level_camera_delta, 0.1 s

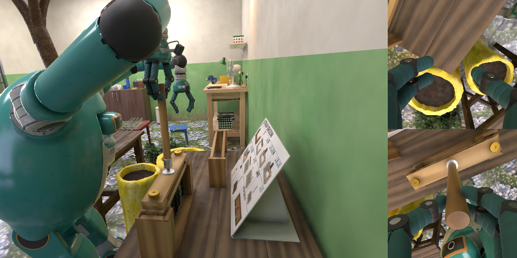R -98 80 659, -2 100 -2, -49 -3 -87, 13, tips 0 -13 145, 12 18 146, -12 16 146. L -68 221 1135, 0 100 -1, -93 0 -37, 45, tips 0 32 145, 12 -30 147, -12 -31 147. Base. Camera 504, -2 28 96, 100 6 0

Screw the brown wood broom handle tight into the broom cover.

R500502500500500500487t500522489i500480492m500480492 L500500500500500500501t500500500i500499500m500500500 B500500500
